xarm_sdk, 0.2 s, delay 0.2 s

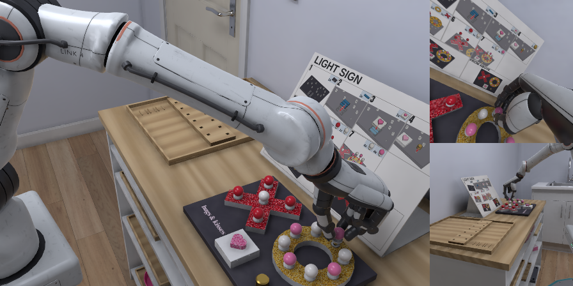R 586 -434 73, 0 0 -100, 94 -33 0, 13, tips 21 50 176, 33 83 178, 8 84 178, -15 61 79, -31 59 72. Base. Camera 51 -742 639, 51 67 -54, 79 -61 0
arm.set_servo_cartesian([585.6, -434.0, 72.9, 180.0, 0.1, 70.7])
arm.set_gripper_position(78)
arm.move_thumb(21.0, 49.6, 176.2)
arm.move_index(33.4, 83.3, 177.7)
arm.move_middle(8.5, 83.6, 177.6)
arm.move_ring(-14.6, 61.1, 79.3)
arm.move_little(-31.1, 59.2, 72.2)
base.move(0.0, 0.0, 0.0)

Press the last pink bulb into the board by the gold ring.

arm.set_servo_cartesian([585.6, -432.4, 72.9, 180.0, 0.0, 70.7])
arm.set_gripper_position(0)
arm.move_thumb(22.4, 70.2, 169.3)
arm.move_index(31.4, 73.4, 174.1)
arm.move_middle(8.2, 74.3, 173.6)
arm.move_ring(-14.5, 60.9, 79.1)
arm.move_little(-30.4, 59.2, 72.2)
base.move(0.0, -0.1, 0.0)
